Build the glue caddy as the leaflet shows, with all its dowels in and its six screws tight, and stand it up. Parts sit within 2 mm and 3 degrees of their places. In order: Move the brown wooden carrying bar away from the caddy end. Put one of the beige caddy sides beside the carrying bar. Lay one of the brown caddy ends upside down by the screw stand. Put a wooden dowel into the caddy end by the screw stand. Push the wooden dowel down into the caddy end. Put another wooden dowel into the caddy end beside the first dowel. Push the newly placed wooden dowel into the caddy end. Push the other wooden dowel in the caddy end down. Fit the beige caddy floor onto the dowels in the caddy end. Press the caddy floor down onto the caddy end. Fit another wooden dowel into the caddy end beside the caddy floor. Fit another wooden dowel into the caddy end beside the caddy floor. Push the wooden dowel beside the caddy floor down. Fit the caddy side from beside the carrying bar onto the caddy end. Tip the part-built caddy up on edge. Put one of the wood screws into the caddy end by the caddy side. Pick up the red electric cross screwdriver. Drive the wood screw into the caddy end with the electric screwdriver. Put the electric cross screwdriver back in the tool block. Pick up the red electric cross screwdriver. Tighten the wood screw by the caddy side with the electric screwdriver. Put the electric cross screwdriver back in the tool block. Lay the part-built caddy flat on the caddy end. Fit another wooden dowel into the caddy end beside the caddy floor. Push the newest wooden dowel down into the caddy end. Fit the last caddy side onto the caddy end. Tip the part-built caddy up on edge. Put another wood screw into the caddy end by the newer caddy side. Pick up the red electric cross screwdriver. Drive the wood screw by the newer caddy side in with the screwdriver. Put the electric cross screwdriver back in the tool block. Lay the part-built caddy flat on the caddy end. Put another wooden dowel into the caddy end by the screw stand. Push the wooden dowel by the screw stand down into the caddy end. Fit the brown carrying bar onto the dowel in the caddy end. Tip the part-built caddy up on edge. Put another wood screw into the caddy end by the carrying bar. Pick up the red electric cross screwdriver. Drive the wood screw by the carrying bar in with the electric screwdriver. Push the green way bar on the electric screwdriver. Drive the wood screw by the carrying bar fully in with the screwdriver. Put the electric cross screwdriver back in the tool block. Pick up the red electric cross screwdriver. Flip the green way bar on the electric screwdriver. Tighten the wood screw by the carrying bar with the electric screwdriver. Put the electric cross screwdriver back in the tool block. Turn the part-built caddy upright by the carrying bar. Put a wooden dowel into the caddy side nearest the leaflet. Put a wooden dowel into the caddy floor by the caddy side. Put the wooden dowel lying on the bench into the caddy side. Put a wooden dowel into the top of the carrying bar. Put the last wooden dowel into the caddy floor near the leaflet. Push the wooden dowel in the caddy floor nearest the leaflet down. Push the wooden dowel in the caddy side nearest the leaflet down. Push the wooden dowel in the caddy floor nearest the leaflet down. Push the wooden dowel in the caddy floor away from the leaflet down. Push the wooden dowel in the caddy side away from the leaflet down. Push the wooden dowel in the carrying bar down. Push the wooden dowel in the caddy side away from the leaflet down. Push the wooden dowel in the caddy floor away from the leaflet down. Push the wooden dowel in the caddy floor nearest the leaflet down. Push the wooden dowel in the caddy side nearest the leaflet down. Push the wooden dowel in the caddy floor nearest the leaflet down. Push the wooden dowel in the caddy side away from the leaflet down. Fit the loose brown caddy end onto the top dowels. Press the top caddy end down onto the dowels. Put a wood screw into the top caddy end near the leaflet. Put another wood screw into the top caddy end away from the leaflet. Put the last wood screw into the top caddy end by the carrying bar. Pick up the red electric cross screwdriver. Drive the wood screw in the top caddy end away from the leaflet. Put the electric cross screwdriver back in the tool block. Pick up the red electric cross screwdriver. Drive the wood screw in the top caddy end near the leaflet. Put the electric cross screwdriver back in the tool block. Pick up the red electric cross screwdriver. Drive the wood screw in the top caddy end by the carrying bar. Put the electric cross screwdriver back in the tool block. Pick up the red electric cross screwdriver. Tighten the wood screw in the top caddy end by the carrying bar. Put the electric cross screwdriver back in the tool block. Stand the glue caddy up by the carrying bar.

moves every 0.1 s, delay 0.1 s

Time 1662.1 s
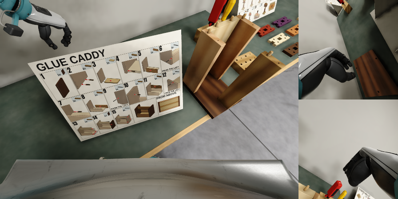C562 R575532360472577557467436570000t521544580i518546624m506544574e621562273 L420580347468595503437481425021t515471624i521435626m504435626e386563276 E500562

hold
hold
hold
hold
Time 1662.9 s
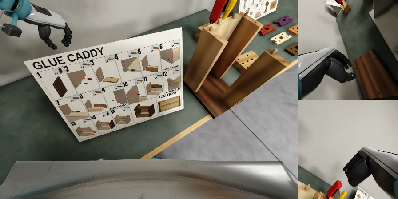C562 R576529357473576559468435569000t521544580i518546624m506544574e621561270 L421581349469595504433481429025t515473624i521433626m504433626e387562277 E500562

L505523518497508498500t500506500i500494500m500494500
R500500500 L504524519498509498500t500502500i500499500m500499500
L504524519498509498500t500507500i500493500m500494500
L504523519497508498500t500502500i500499500m500499500
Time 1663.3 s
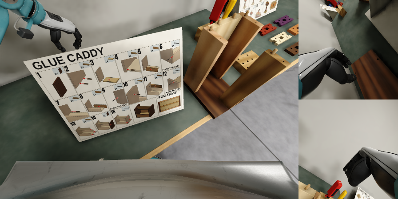C562 R576529357473576559468435570000t521544580i518546624m506544574e621561269 L423590355472596503425480437035t515478624i521428626m504428626e391564280 E500562

L505523518497508498500t501506500i500494500m500494500
L506523516498508498500t501510500i500490500m500490500
L504526512499505498500t500515500i500485500m500485500
L502527508t500517500i500483500m500483500
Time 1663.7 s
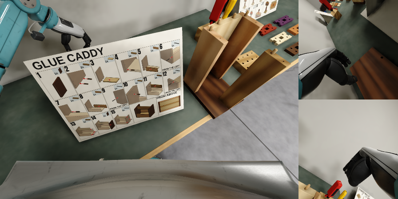C562 R576529357473576559468436570000t521544580i518546624m506544574e621560269 L425601364476597502416481449053t515487625i521419626m504419626e399566287 E500562

L500524503t500518500i500483500m500483500
L499518500t500517498i500487499m500483499
L499513499t500511498i500490498
L500509499
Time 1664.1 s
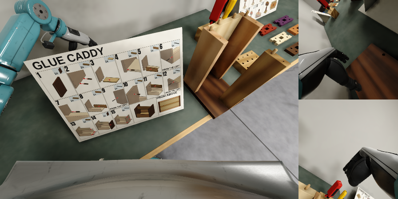C562 R576529357473576559468435569000t521544580i518546624m506544574e621561269 L425610365477597502416481449096t515509624i521398626m504397626e401569286 E500562

hold
hold
L500500500
hold
L500501500
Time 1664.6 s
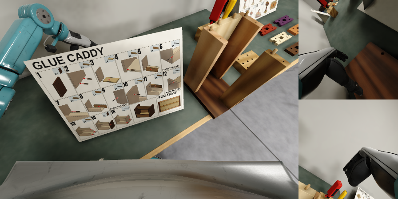C562 R576529357473576559468435569000t521544580i518546624m506544574e621561269 L425612365477597502416481449096t515512623i521394624m504394625e401569286 E500562

L500504500
L499507499
L498511498
L496513498
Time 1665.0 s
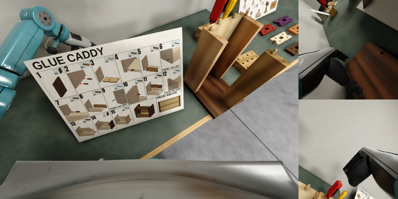C562 R576529357473576559468435569000t521544580i518546624m506544574e621561269 L425614364477597502416481449096t515512623i521394624m504394625e401570285 E500562

L492510495
L488505492
L488502490499500500500
L488501487498500499500
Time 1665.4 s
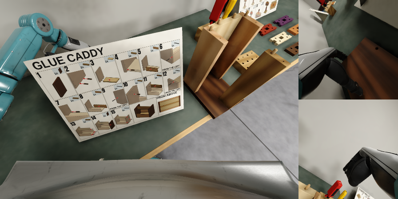C562 R576529357473576559468435569000t521544580i518546624m506544574e621561269 L422618362477597502416481449096t515512623i521393624m504393625e399572283 E500562

L487500486498500499500i500502501
L487500486498500499500i500503501
L487501486
L487501487498500499500i500503501m500502501
